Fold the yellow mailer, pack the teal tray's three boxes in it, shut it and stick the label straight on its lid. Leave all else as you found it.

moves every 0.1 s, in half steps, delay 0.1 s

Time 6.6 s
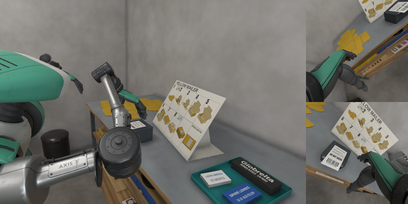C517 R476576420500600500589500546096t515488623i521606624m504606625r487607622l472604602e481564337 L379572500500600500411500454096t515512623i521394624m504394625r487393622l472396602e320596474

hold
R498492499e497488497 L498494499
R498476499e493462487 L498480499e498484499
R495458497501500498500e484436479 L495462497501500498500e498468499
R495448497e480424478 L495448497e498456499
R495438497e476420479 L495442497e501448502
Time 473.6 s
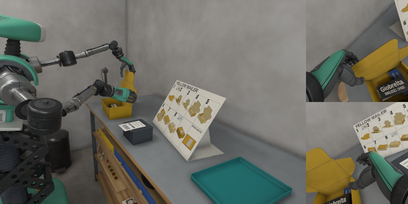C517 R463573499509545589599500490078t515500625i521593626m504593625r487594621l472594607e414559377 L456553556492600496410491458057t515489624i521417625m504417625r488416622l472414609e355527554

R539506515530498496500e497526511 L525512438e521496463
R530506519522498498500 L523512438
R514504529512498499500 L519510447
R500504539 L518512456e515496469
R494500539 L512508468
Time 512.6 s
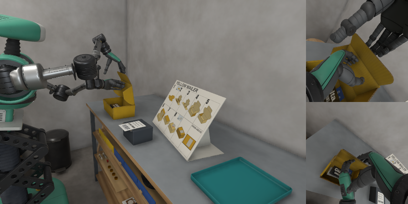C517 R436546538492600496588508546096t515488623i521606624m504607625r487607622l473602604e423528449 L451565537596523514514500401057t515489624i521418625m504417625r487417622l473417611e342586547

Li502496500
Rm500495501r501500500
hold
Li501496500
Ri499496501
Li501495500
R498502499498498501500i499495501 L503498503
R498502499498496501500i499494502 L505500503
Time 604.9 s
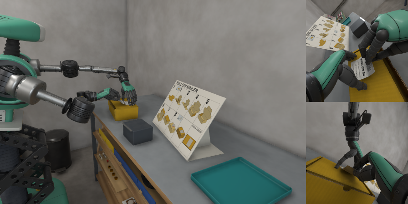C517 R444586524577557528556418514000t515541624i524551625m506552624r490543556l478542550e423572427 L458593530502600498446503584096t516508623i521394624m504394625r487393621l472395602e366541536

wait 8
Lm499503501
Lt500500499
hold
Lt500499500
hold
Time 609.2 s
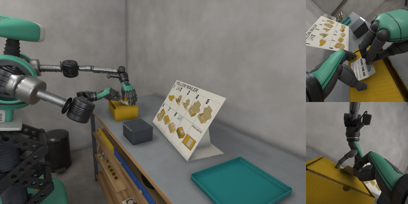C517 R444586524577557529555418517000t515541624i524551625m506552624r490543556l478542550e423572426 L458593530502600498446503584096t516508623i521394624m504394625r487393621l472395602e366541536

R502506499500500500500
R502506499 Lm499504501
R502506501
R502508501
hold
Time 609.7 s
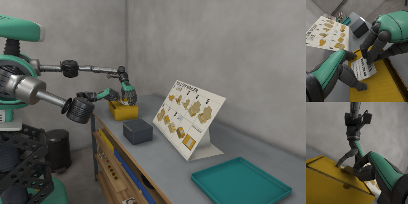C517 R444587524577557529555418517000t515541624i523551625m506552624r490543556l478542550e423572426 L458593530502600498446503584096t516508623i521394624m504394625r487393621l472395602e366541536

hold
hold
Lm500503502
hold
hold
hold
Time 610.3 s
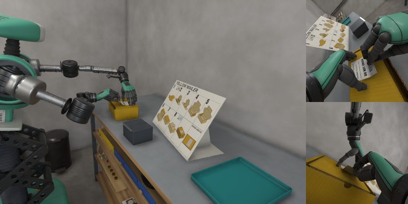C517 R444588524577557529555418517000t515541624i523551625m506552624r490543556l478542550e423572426 L458593530502600498446503584096t516508623i521394624m504393625r487393621l472395602e366541536

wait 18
Lm500504502
hold
hold
hold
hold
hold
hold
hold
Lm500503502
hold
hold
hold
Lm500503501
hold
hold
Lm499503501
hold
hold
hold
hold
hold
hold
hold
hold
hold
hold
hold
hold
hold
hold
hold
hold
hold
Lm500503501
L502502501500500500500t501500500
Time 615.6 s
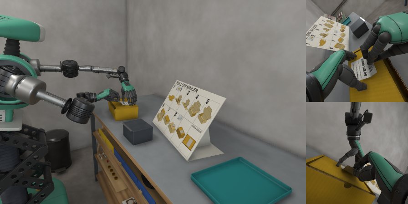C517 R444588524577557529555418517000t515541624i523551625m506552624r490543556l478542550e423572426 L458593530502600498446503584096t515508623i521394624m504394625r487393621l472395602e366541536

L500502500501500502500
L498502501503500505500
L495496497m500499500
L497488497503498503500t499502501
L500480500503494503500t499503500
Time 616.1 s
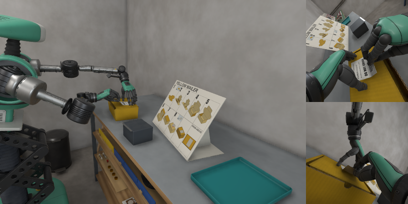C517 R444588524577558529555418517000t515541624i523551625m506553624r490543556l478542550e423572426 L458592530501600499446502584096t517508623i521394624m504395626r487393621l472395602e367541534

L499474502502490501500t499503500m500499499
L498482499502492499500
Le491496521
hold
hold
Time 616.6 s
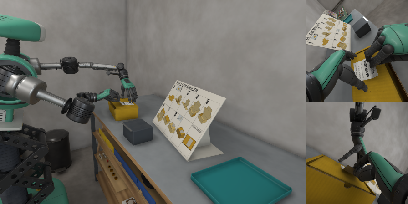C517 R444588524577557529555418517000t515541624i523551625m506553624r490543556l478542550e423572426 L458588530500600500441500581096t515512623i521394624m504394625r487393621l472395602e364537541

hold
hold
L500500500
L500498500t500495501i500509501m500506500r500506500l500504503
L500494500500498500500t500489501i500514501m500512500r500512500l500509505
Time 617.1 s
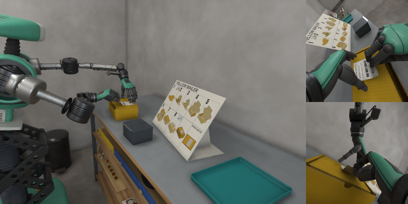C517 R444588524577558529555418517000t515541624i523551625m506553624r490543556l478542550e423572426 L458588530500600500441500581096t515512623i521394624m504394625r487394621l472395602e364537541

L500492500500496500500t499489501i500514501m500513501r500513500
L502492499501494498500t499487500i500512500m500513500r500513500l500508504
L504492499501492498500t500488500i500512500m500512500r500513500l500510503
L507494502501490498500t500488500i500511500m500512500r500513500l500511502
L509500502501490496500t500488500i500511500m500512500r500512500l500510501
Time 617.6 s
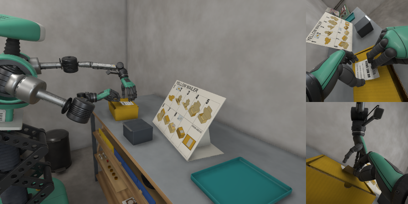C517 R444588524577558529555418517000t515541624i523551625m506553624r490543556l478542550e423572426 L459586531501600501437500578063t515493624i521417625m504414625r487415621l472411609e363535544

L509510502501490496500t500489500i500505500m500507500r500505500l500511500
L509518504501492498500t500497500i500504500m500505500r500505500l500506500
L505522503t500498500i500502500m500503500l500505500
L502520499500498500500t500499500i500502500m500501500
L500516500t501487498i500508499m500503499
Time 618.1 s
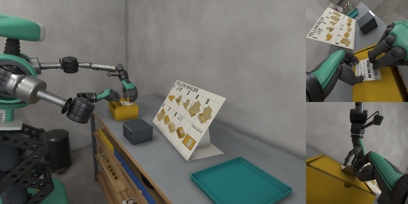C517 R444588524577558529555418517000t515541624i523551625m506553624r490543556l478542550e423572426 L461590531503600502432500574043t515483624i521425626m504425625r487425621l472423609e362536545

L500510500t500499500i500501500m500501500
Lt500501500i500499500
Lt499504501
Li500498500
hold
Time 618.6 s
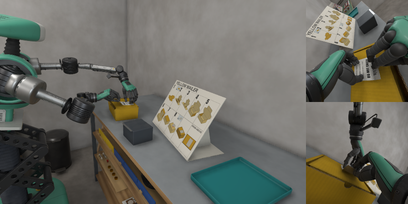C517 R444588524577558529555418517000t515541624i523551625m506553624r490543556l478542550e423572426 L461592531503600502432500573039t515480624i521427625m504426625r487425621l472424609e362537545

L500504500
L500512500
L498518501
L498520501
Lt501500500
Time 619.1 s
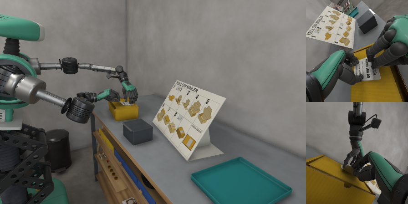C517 R444588524577557529555418517000t515541624i523551625m506553624r490543556l478542550e423572426 L461592531504600502432501573039t514480624i521426625m504426625r487425621l472424609e362538545

L500518500t501501500
hold
hold
hold
hold
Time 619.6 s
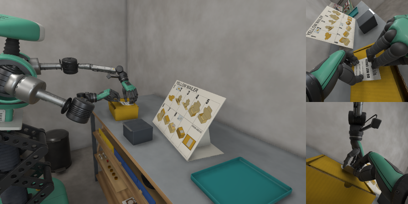C517 R444588524577557529555418517000t515541624i523551625m506553624r490543556l478542550e423572426 L461592531503600502432501573039t514480624i521426625m504426625r487425621l472424609e362538544

Lt502501500
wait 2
Lt502500501
hold
Li500500501
hold
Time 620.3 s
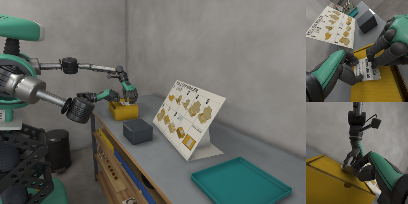C517 R444588524577557529555418517000t515541624i523551625m506553624r490543556l478542550e423572426 L461592531503600502432501573039t515480624i521426625m504426625r487425621l472424609e362538545

hold
hold
Rt501507498i499496499m499497499
Rt500501500i500499500m500499500
Rt500499500i500501500m500501500 Lt503501501i500499500
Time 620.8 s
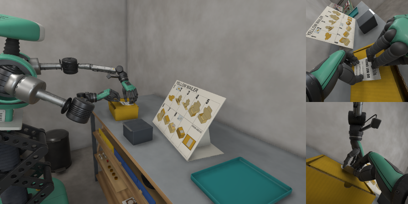C517 R444588524577557529555418517000t515541624i524552626m506553625r490543556l478542550e423572426 L461592531504600502432501573039t515480624i521426626m504426625r487425621l472424609e362538545

Rt500498500i500502500m500502500
Rt500498499i500503499m500503499 Lt503501500
Rt500498500i500504500m500503500
Rt500491500i500511500m500508500r500500503l500499503
Rt500490500r500499504
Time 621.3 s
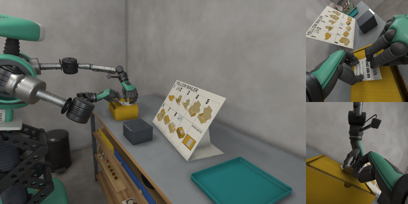C517 R444588524577557529555418517004t515537624i524555625m506556624r490543556l478542551e423572426 L461592531504600502432501573039t515480624i521426626m504426625r487425621l472424609e362538544

Rt500490500m500506501r500498507l501498506 Li500499499
Rt501493500i500502500l501499503
Rr500500504l501498503 Li500499500
R498498501r500500502l501499503
R496496499t501501500r500500502 Li500500501
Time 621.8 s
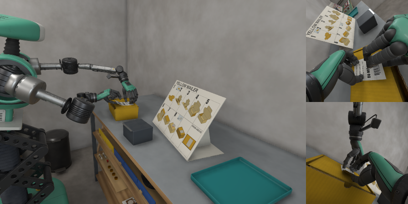C517 R444588524577557529555418517024t515524624i524564625m506563625r490541564l479539557e423572426 L461592531503600503432500573040t515481624i521426625m504426625r487425621l472424609e362538544

R492494500l500500502
R489492499t500503500r500499501
R485490498t500504500r500499501 Lt502500501
R480486495
R475482492t500505499
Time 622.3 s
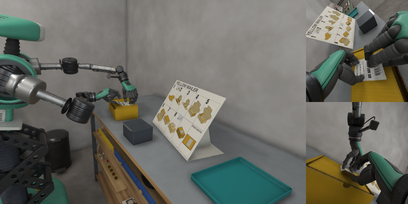C517 R443587523577557528555418517024t515525625i524564625m506563625r490540566l479539559e423572426 L461592531503600502432501573041t518482625i522427625m504426625r487425621l472424609e362538545

R468478488 Lt498498500i499498500
R461478479499500498500t500505499 L501516502t496497500
R464486474499500496500 Lt495497499
R469492469497498495500e505498488 Lt495497499
R471496466498498494500 L502518501t494497499
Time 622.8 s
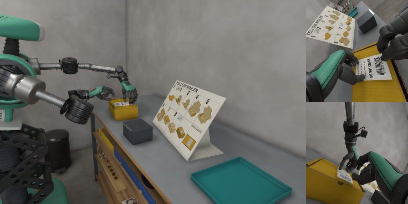C517 R433582518578556529553417517018t515530624i524564625m506563625r490540566l479539559e423572424 L460592531503600502432501573040t518481625i521426625m504426625r487425621l472424609e362538545

R471500466500498494500t500499500e494518477 Lt495498500
R473504468500498494500e482532472
R478506471501500496500e480534470 Li500498501
R484506477503500495500e483528475 Lt495498500m500499500
R490506484
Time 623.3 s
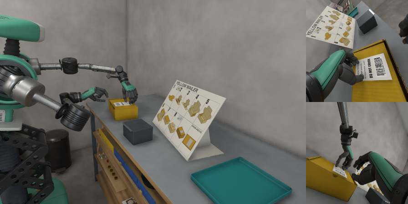C517 R426582509580552531548414518019t515530624i524564625m506563625r490540566l479539559e421577418 L460592531503600502432501573039t516480625i521427625m504426625r487425621l472424609e362538545

R496506491e492514486
R499502496499500498500 Li500497500
R502502499 Lt496499499
hold
Li501497501
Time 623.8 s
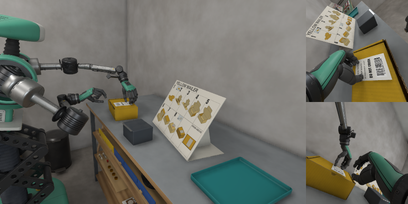C517 R425582507581550531546413518019t515530624i524564625m506563625r490540566l479539559e419580415 L460592531503600502432501573039t514480624i520426625m504425625r487425621l472424609e362538545

hold
hold
L501504502t499500500
Lt500500501i500496501
L500500500t502501501
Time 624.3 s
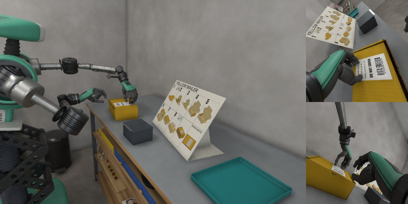C517 R425583508581550531546413518019t515530624i524564625m506563625r490540566l479539559e419580415 L461592531503600502432501573039t512479624i521426626m504425625r487425621l472424609e362538545

L498494499t503501500
L495490497500502500500
L491490498500504500500i500501500
R500500500 L486490495500506500500i500502499
L484492494498508501500i500503499
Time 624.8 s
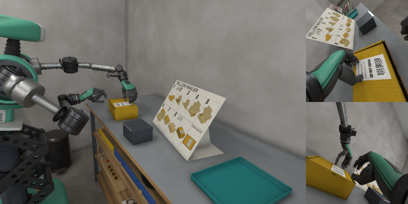C517 R425582508581550531546413518019t515530624i524564625m506563625r490540566l479539559e419580415 L460591531503600502433501574041t514480624i521423626m504425625r487425621l472424609e361536547

L481494492498510501500
L480498493499510502500
L477500491498510501500
L477502490498510501500
L480504493498510501500
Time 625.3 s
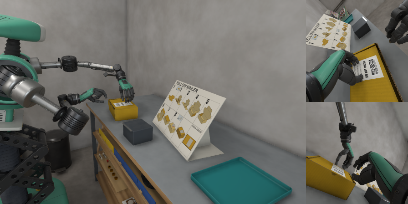C517 R425583508581550531546413518019t515530624i524564625m506563625r490540566l479539559e419580415 L454590529503600500440502580040t515480624i521426625m504425625r487425621l472424609e358535552

L484508494498510501500
L491512496
L496512499
hold
hold
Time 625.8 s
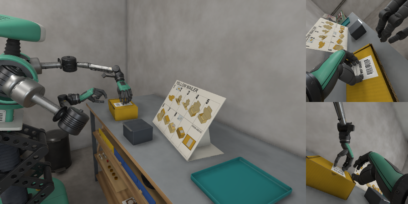C517 R425583508581550531547413518019t515530624i524564625m506563625r490540566l479539559e419580415 L451592528503600499444502583040t515480624i521426625m504425625r487425621l472424609e357536554

hold
L499502498
L499508498
L500514500
L500516500
L500518500501502502500t500500501
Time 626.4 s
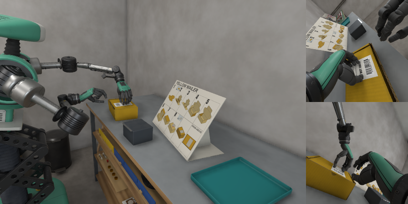C517 R425582508581550531546413518019t515530624i524564625m506563625r490540566l479539559e419580415 L451592528503600499444502583040t515480624i521426625m504425625r487425621l472424609e357536554

L500518500
hold
Lt501495500i500503500m500502500
Lt501500500i500500501m500501500
Li500499500
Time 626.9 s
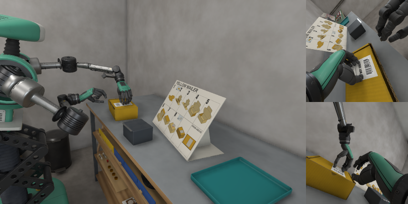C517 R425583508581550531546413518019t515530624i524564625m506563625r490540566l479539559e419580415 L451592527502600500445501583039t515480624i521427625m504426625r487425621l472424609e357536553

Lt501501500m500499500
L500516500
Li500498500
Lt501501501
Lm500499501
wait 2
L501504502
Li500501500
L500498500
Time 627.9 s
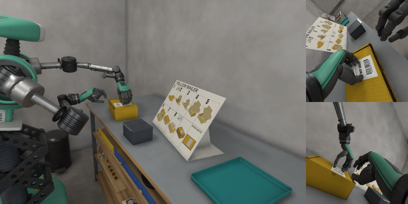C517 R425583508581550531546413518019t515530624i524564625m506563625r490540566l479539559e419580415 L451592527502600500445501584039t515480624i521425625m504426625r487425621l472424609e357536553

L498492499
L495490497
L491490496499502498500
L486492495499504498500
L482492494499506498500
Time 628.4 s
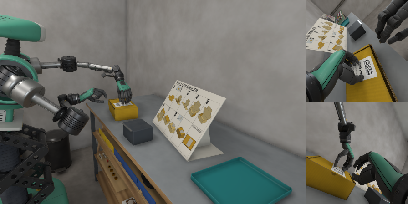C517 R425582508581550531546413518019t515530624i524564625m506563625r490540566l479539559e419580415 L451591527502600500446502584040t516481625i521426625m504426626r487425621l472424609e356535555

L479494491500506500500
L477498491500506500500
L477502490500506500500
L479504491499506498500
L481506490499506498500
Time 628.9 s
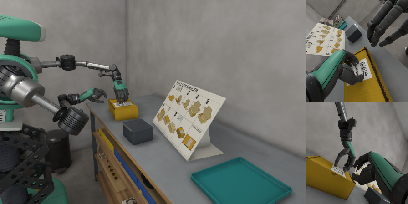C517 R425583508581550531546413518019t515530624i524564625m506563625r490540566l479539559e419580415 L445590525504600500450502587040t516481625i521426625m504426626r487425621l472424609e352533559

L482508494
L489510497498504501500
L496510499
hold
hold
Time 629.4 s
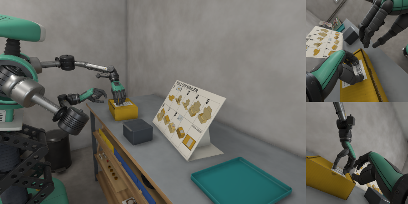C517 R425583508581550531546413518019t515530624i524564625m506563625r490540566l479539559e419580415 L442592524504600499453503588040t516481625i521426625m504426626r487425621l472424609e350534562

hold
L500502500
L500506500
L500512500t499499499
L500516500
hold
L500516500500500500500t499499500
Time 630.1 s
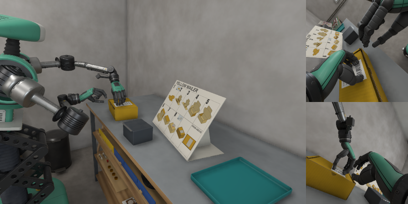C517 R425582508581550531546413518019t515530624i524564625m506563625r490540566l479539559e419580415 L442593524504600499453503588040t516481624i521426625m504426626r487425621l472424609e351535562

hold
L500516500t499499501
hold
Lm500500499
hold
Lt499498501
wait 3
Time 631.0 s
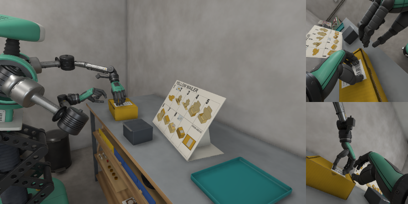C517 R425582508581550531546413518019t515530624i524564625m506563625r490540566l479539559e419580415 L442593523504600500453502588040t515481625i521426625m504426625r487425621l472424609e351534561

hold
L502504501498500501500t499499499
L502502501
L502494499
L498482501
L497468503
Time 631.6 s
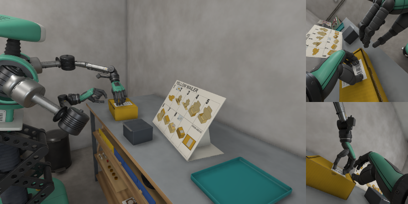C517 R425583508581550531547413518019t515530624i524564625m506563625r490540566l479539559e419580415 L442592524504600500453502588039t515480624i521426625m504426625r487425621l472424609e351534561

L495466505t500501500
L497478505t501501500
hold
hold
L499500498
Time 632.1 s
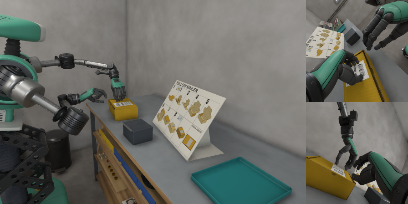C517 R425583508581550531546413518019t515530624i524564625m506563625r490540566l479539559e419580415 L442587525504600499453503588039t515480624i521426625m504426625r487425621l472424609e350532562

Rt500497500i500503500m500503500 L498498501t500503500i500496500m500497500r500497500l500497500
R498498501t500492500i500509500m500509500 L497490505498500499500t500509500i500491500m500491500r500491500l500491500
R498496501t500487500i500514500m500514500e493510496 L497480513496500499500t500514500i500486500m500486500r500486500l501489500
R496494501t500483500i500517500m500517500 L493470522494500500500t500517500i500483500m500484500r500483500l501488499
R494492502t500482500i500517500m500518500e489516497 L491464529492498500500t500518500i500485500m500483500r500483500l501488497
R492488502t500482500i500517500m500518500 L491462535490498501500t500518499i500483499m500483500r500483500l500487495
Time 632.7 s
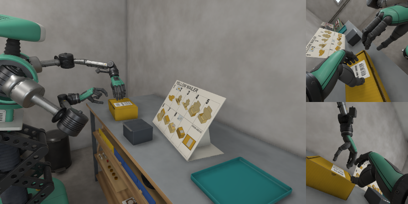C517 R425582508581550531547413518045t515517624i524578626m506577626r490540566l479539559e418581415 L441583527505600496453505588067t515494624i521412625m504412625r487411622l473411609e348531564

R492488502t500482500i500515500m500517500e490516501 L492464539489500499500t500513499i500488499m500487501
R492488502501500498500t500482499i500513500m500517500 L492464541489498497500m500493500r500493500l499492496
R490488503i500509499e488516501 L492468541491496496500
R488486503i500507498 L493470545491496496500
R488488503e488516503 L494474547491498496500
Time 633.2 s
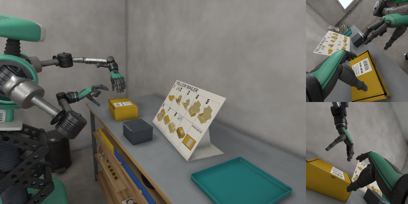C517 R423579508581549531546413517096t515489624i524602625m506604626r490540566l479539559e416585415 L439574537507599488451514586096t515512623i521394624m504394625r487393622l472397603e344530568

R490488503 L494478549491498496500
R490488503501500498500e488516503 L494480547490498494500
R492486500e488516501 L492480550490496494500
R490488501e486518502 L489482552493496496500
R492490500 L489482552493496496500
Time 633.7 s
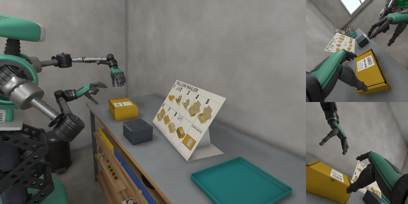C517 R421576509582548532545412517096t515488623i523601626m506606626r490540566l479539559e412588417 L438568548511597480450523584096t515512623i521394624m504394625r487393622l472396602e340532570

R494492502e488512501 L490486550493496496500
R496492501 L492490541493496496500
R496494501 L493494531495498497500
L496498516
L499498504
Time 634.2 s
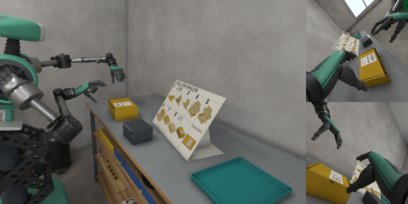C517 R419574509582548531545412517096t515488623i523601626m506606626r490540566l479539559e410591417 L435564560516595474449531580096t515512623i521394624m504394625r487393622l472396602e338533572

hold
hold
hold
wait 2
R496498499
hold
